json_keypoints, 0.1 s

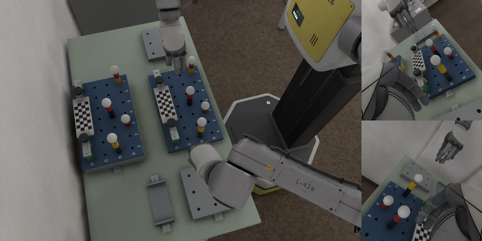R 503 -71 175, 0 0 -100, 12 99 1, 41, tips 14 22 134, 25 80 136, 6 79 136, -11 44 71. L 523 299 170, 1 0 -100, -18 98 0, 32, tips 15 -26 134, 26 -75 136, 7 -75 136, -11 -44 71. Base. Camera 656 526 946, -12 -44 -89, -96 26 0
{"right": {"points": [502.5, -71.5, 295.3, 499.2, -101.4, 175.2, 506.8, -40.4, 175.5], "thumb": [13.9, 21.9, 134.1], "index": [25.4, 79.6, 135.8], "middle": [6.4, 79.5, 135.8], "ring": [-10.5, 43.8, 71.3]}, "left": {"points": [522.5, 298.5, 290.2, 518.7, 324.2, 170.2, 527.8, 273.0, 170.2], "thumb": [14.6, -26.5, 134.4], "index": [25.9, -74.6, 135.8], "middle": [7.2, -74.7, 135.6], "ring": [-10.6, -43.5, 70.9]}, "base": [0.0, 0.0, 0.000]}

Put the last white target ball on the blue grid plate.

{"right": {"points": [508.5, -125.7, 294.8, 504.5, -156.5, 174.8, 513.0, -95.0, 174.8], "thumb": [13.8, 21.9, 134.5], "index": [25.9, 79.4, 135.8], "middle": [6.4, 79.5, 135.7], "ring": [-10.5, 43.7, 70.7]}, "left": {"points": [522.5, 298.4, 290.2, 518.7, 324.4, 170.2, 527.8, 272.8, 170.2], "thumb": [14.7, -26.4, 134.4], "middle": [7.2, -74.8, 135.6], "ring": [-10.6, -43.5, 71.0]}}
